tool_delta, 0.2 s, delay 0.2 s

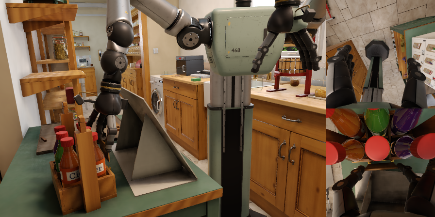R -188 250 669, -20 97 -12, -51 0 86, 75, tips 0 -47 145, 23 104 128, 0 46 148, -23 104 128. L 321 52 656, 0 100 0, -100 0 -3, 126, tips 0 76 145, 23 -74 147, 0 -74 147, -23 -74 147. Base. Camera 1227, -1 23 97, 100 5 0

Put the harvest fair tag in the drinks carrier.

R504500507500502500486t500508500i500500500m500490500r500500500 L500500500500500500500 B500500500
